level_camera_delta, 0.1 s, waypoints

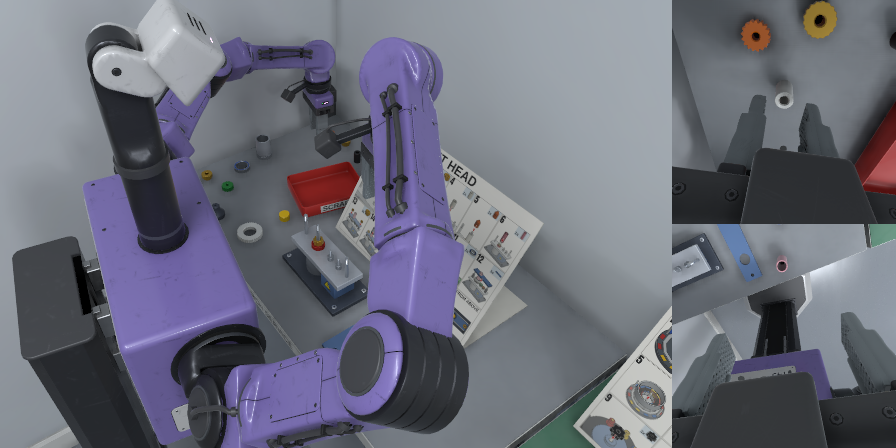R 73 570 611, 0 100 0, 41 0 -91, 94. L -47 950 1342, 0 100 0, 40 0 -92, 32. Base. Camera 1014, 0 70 72, 100 0 0

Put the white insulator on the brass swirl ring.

R500500500 L500500500500501501500 B500500500
